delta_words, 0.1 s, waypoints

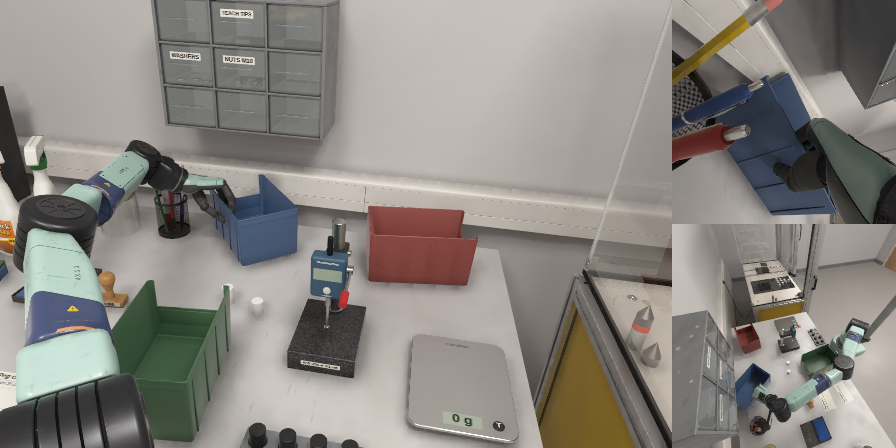R -249 549 1081, 45 89 -11, 69 -27 68, 0, tips 17 41 123, 22 53 125, 5 51 125, -13 49 121, -27 51 109. Camera 632, 2 46 89, 100 -4 0

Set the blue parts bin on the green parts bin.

R up 8 near 1 tipaway 1 open 1t504538477i498481490m500488493r501495497l501499499
